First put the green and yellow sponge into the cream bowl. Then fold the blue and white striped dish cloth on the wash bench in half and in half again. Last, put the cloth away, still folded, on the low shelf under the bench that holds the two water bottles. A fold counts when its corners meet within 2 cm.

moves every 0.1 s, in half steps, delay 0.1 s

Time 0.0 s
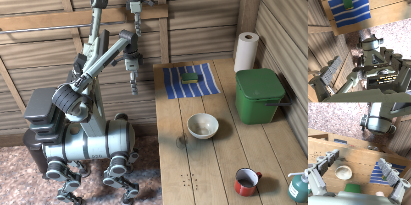C542 R464702505500600500496500600116e410665444 L467677585500600500504500400116e413656637

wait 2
R501498497502502499500
R502496495503504498500
R502496492505506497500
R503494489509510495500e481506487
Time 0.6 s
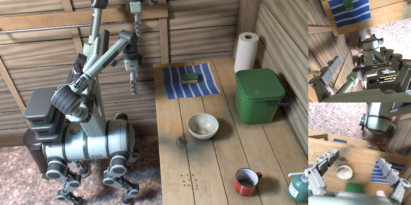C542 R464702504501600502498498600116e409666443 L467677585500600500504500400116e413656637

R503492485511512496500e474508482
R503490480515514494500e474514478
R506488478517516493500e472520474
R505486476519518494500e468522472
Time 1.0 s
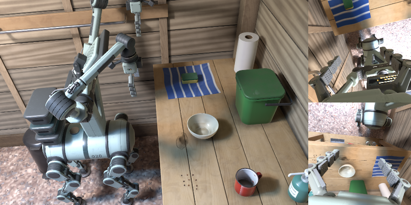C542 R465700501506599512507488599116e404668439 L467677585500600500504500400116e413656637

R506486474523520492500e466526468
R507486471525522491500e464532465
R507484468527522492500e464538465
R507482468530522492500e466542464
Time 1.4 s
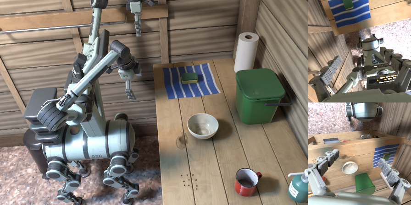C542 R467696493517594531523466591116e395677430 L467677585500600500504500400116e413656637

R509484467533524493500e468548463
R511484466537524493500e470554462
R512484468540522494500e472560463
R513482470541520495500e479566463
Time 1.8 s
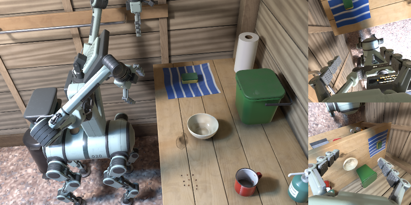C542 R469693487527583549535444575116e389685423 L467677585500600500504500400116e413656637

R515482473544518496500e488570466
R517484477546516497500e493574467
R520484482548514500500e501576469
R523482487548510503500e513576474
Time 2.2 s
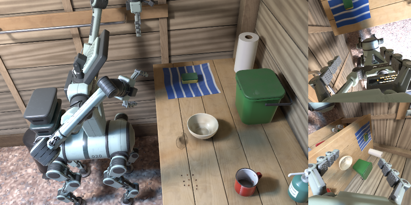C542 R473688481538557573542419541116e386706413 L467677585500600500504500400116e413656637

R526480493548506503500e522576478
R527478503549502505500e533578481
R528476514550500507500e545574486
R532474524547496510500e555568492
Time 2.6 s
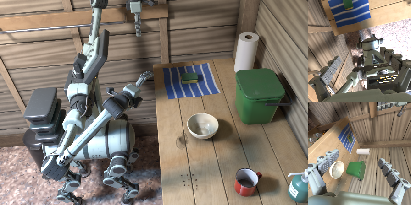C542 R479684481538527588546412507116e394723409 L467677585500600500504500400116e413656637

R530470533544490512500e568562499
R533470543542486513500e579552506 Le499498498
R540470555536484512500e589542512
R545476569526480510500e601528521
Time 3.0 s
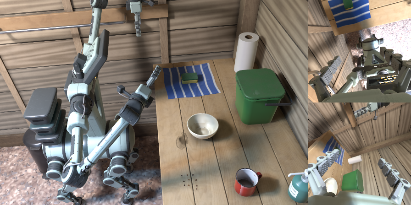C542 R485678489529503596555417486116e406733410 L467677585500600500504500400116e413656637

R555492577517480509500e604514531
R562508587505480504500e611508543
R566524594496482500500e609498551
R567538600486484496500e601490558
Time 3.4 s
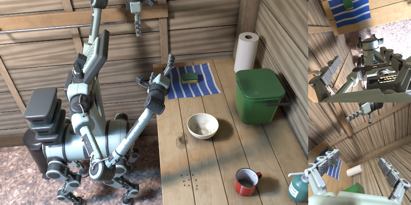C542 R500678510511497599561422491116e437737420 L467677585500600500504500400116e412656637

R564548606479486491500e596484565
R559556614474486490500e589476569
R549562617470486487500e580468577
R540564620467486486500e573462581
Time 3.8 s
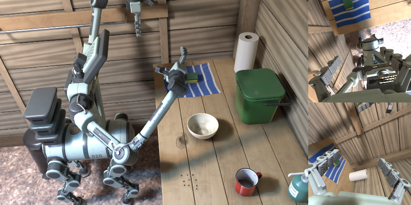C542 R511688533500513599557418511116e454733432 L467677585500600500504500400116e412655637

R533566619464486486500e563456584
R524566613461486483500e552450585
R518568605460488481500e544450587
R515566597459488480500e537448590
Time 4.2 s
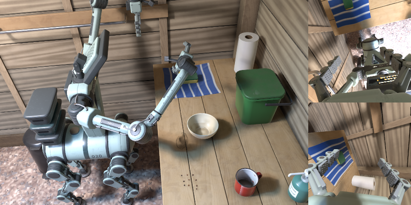C542 R518702559491541591544420541116e469723452 L467677585500600500504500400116e413656637

R512564587458490478500e527448588
R508560576458490478500e519450588
R508556564458490478500e508450583
R510550554459492477500e502448581
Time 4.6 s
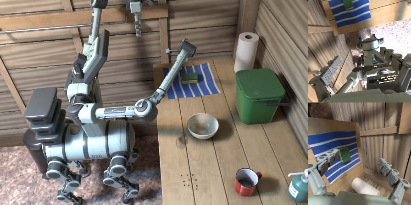C542 R520716579492569572526432568116e476712473 L467677585500600500504500400116e413656637

R508544543461494476500e498458574
R509538536462494478500e493460573
R511530528465494478500e489462570
R510522522467496477500e485466563
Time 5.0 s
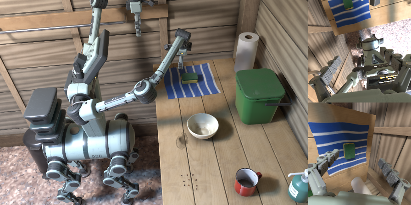C542 R522725588502588548512452587116e475702491 L467677585500600500504500400116e413656637

R510516517469496478500e485470559
R510512513471498482500e483472555
R509508509474498482500
R509502509477498483500
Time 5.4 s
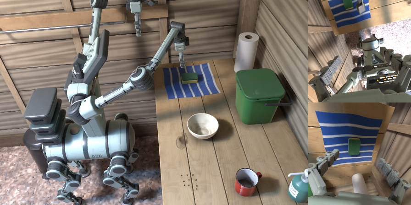C542 R524728592514595527503473596116e472695505 L467677585500600500504500400116e413656637

R508498507480500484500
R505498504483500486500
R504498503487500489500
R504498503491500491500
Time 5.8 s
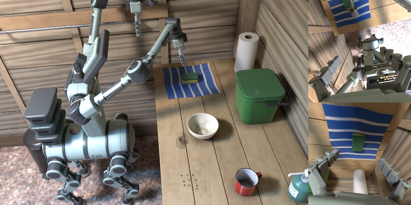C542 R525728593526596511500488599116e468691515 L467677585500600500504500400116e413656637

R504498503493500495500
R503498501495500496500
hold
hold
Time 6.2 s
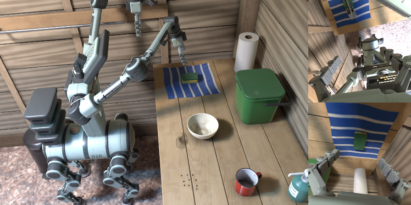C542 R526727594529595508500492600116e467690517 L467677585500600500504500400116e413656637

hold
R504526503500498500472
R509554504
R515572506498498501500
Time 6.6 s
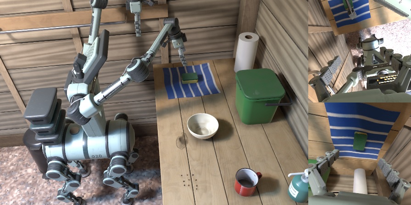C542 R527732594529595508499492600116e468691517 L467677585500600500504500400116e413656637

R516578507498496501500
R513582507500496500500e516530496
R515578506
R515566506500498500500
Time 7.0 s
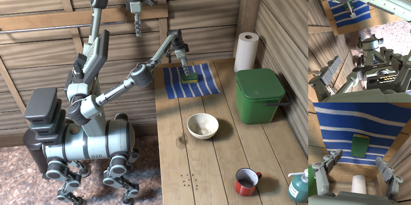C542 R530749595528596508497493600096e472698516 L467677585500600500504500400116e413656637

R512554505
R512546505
R511540503
R507522501
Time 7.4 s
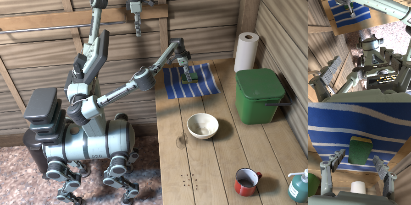C542 R533761596528596508496493600088e474704517 L467677585500600500504500400116e413656637

hold
R500498500
R500500500502500499464
hold
hold
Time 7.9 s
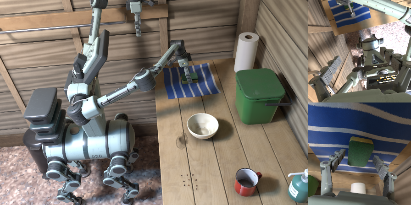C542 R533763596528596509496492600088e474706517 L467677585500600500504500400116e413656637

hold
hold
hold
hold
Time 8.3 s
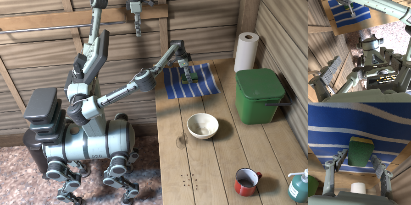C542 R533763596528595509496492600070e475706517 L467677585500600500504500400116e413656637

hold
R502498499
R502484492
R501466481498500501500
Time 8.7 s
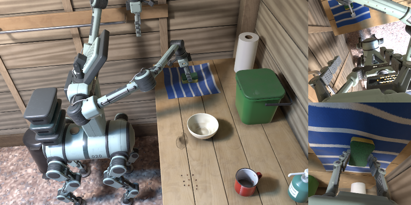C542 R533763596528595509496492600054e474706517 L467677585500600500504500400116e413656637

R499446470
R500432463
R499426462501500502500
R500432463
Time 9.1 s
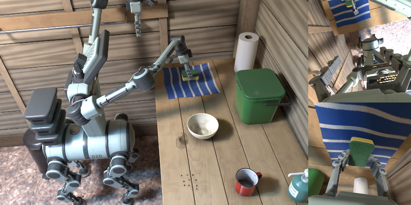C542 R533749589528596508496492600057e473699510 L467677585500600500504500400116e413656637

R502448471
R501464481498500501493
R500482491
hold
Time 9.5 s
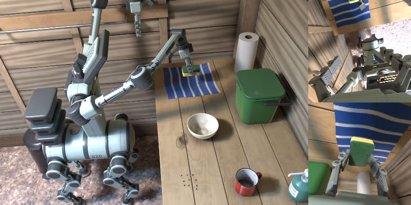C542 R534739583527596508496492600058e472695508 L467677585500600500504500400116e413656637

hold
R500500500
hold
hold
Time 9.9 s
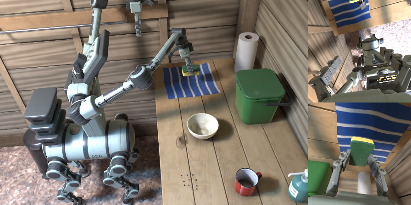C542 R533739583527596508496493600052e472695508 L467677585500600500504500400116e413656637

R502500478
R504500450499500503500
R506498421
R505498403499500503500e498492414
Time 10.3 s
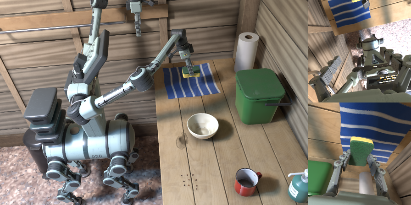C542 R534738578527596508496493600052e472695503 L467677585500600500504500400116e413656637

R506498396499500503500e493494410
R507498393497500504500e491500414
R507498393498500505500e487504420
R505498394498500505500
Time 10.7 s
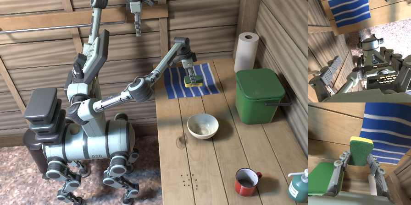C542 R535738552525597507496494600052e470694478 L467677585500600500504500400116e413656637

R505498394
R507498393497500504500
R507498393497500504500
R507498393497500504500
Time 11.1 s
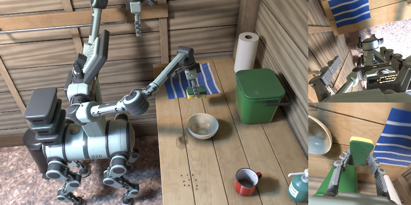C542 R537738528523597507496494600052e465697461 L467677585500600500504500400116e413656637

R507500393497500504500e473508444
R505504399497500504500e473508448
R504516408e478514453
R504532422497500504500
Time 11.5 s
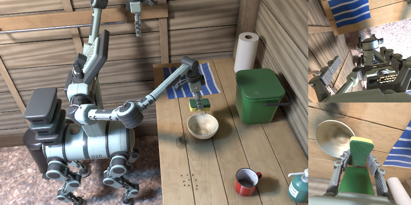C542 R538738505520598506496495600052e460700449 L467677585500600500504500400116e413656637

R503540441
R503544460
R500548472
R501550477
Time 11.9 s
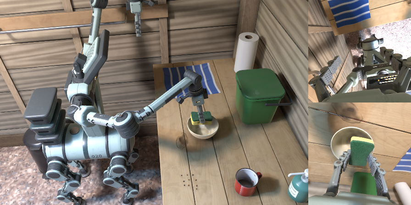C542 R538747493519598505496495600052e457705443 L467677585500600500504500400116e413656637

R499550482
R499544487500500500528
R499524494
R499508498
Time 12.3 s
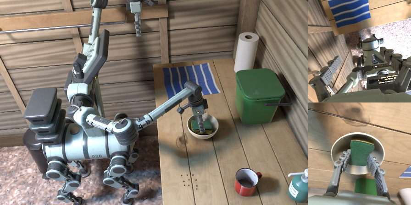C542 R538757490519598505496496600052e456709440 L467677585500600500504500400116e413656637

hold
hold
hold
hold
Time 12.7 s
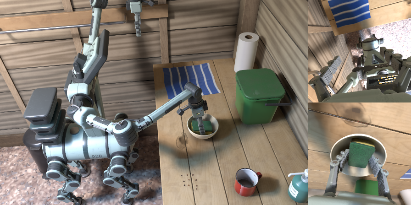C542 R538758489519598505496496600069e456709440 L467677585500600500504500400116e413656637

R500498500
hold
hold
hold
R496472497
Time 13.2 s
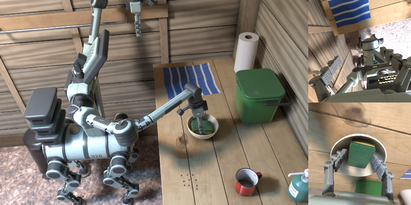C542 R538758489519598505496496600080e456709440 L467677585500600500504500400116e413656637

R489442497
R483418498e490464506
R481408499e490458510 L502502499
R479420512498500501500e494464515 L518516495501500497500
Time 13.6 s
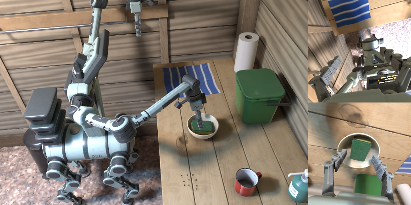C542 R535744489519598505496495600080e455705440 L467677585500600500504500400116e413656637

R479444528 L536532491502500495500
R480470539 L558550486501498493500
R483492544 L573562482499498489500
R483504548 L579568481500498488500e549522505
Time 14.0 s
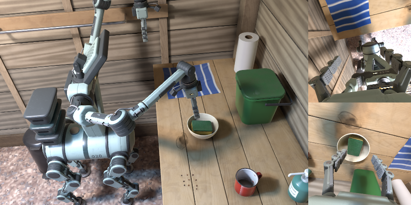C542 R530733496519598504496496600080e455698444 L479688582505600500505500400116e419658637

R482508554499500503500 L579570481500498488500
R482508554 L578570479499498487500
R482508554498498501500 L578568479499500487500
R482508554 L578566479500500488500e539514483
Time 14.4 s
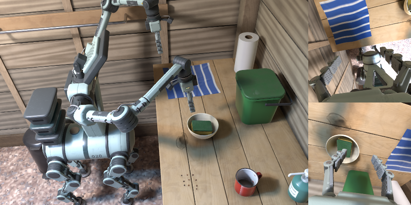C542 R526735508518598503495498600080e457697448 L497703578514599501507500400116e430663636

R482510554 L580568478500498488500e537514479
R481512552 L581568480501498486500e539518480
R479514553499500503460 L581566480501498486460e541522479
R478516554499500503460e510488526 L582564482499498487460e542522477
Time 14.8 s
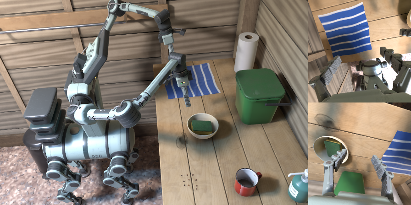C542 R522737519518598503495498600080e459696452 L512716574521598502508501400116e437665631

R475518558500500500460 L585562484499498487460e541524475
R472520561500500500500 L586560486500498484500e542526472
R471524562499500503460 L589558487500498484460e542530472
R468526562499500503466 L590556489500498484460e544534468
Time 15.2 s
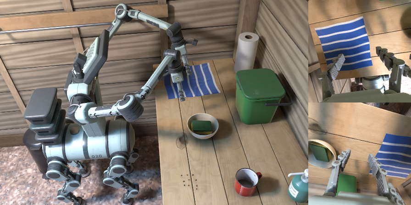C542 R517741532517599502496499600052e462694458 L531730570530595503509500400092e447671625

R468528562 L590554489500498484460e543538467
R468530562500498500500 L590554489502498483460e548548471
R468530562 L590556489502498483469e552558473
R470528561 L588554490501498486500
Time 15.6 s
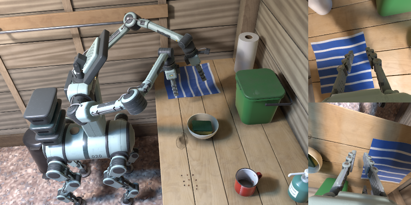C542 R509748546516599501495500600024e466693466 L551743568540592505511501401033e458680617

R470526556499500503500 L584550490501498486500
R476520543 L566540491499500487500
R484514529 L544526493500500491500
R491506517 L524510498
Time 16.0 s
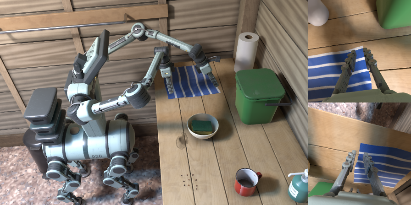C542 R504753557515599500495501600024e469693475 L567754566547588505512500401024e467693610

L508502498500500496500
hold
hold
R501526497 L502522499
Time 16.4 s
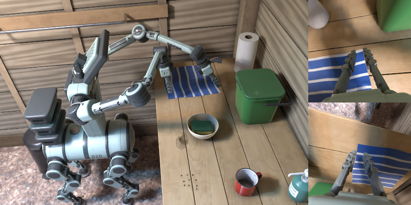C542 R503753559515599501495500600024e469693477 L569754565549587506512500401024e468695608

R503548496 L503542498e514524504
R503550498 L503546498e513526507
R500540500 L502538499e511520503
R497532499 L499530498
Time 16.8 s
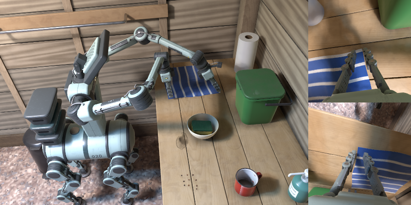C542 R503763558515599501495500600024e471697476 L569762565549587506512500401024e469698609

R499526498 L499528498
R502516499 L500518500
R500506500
hold
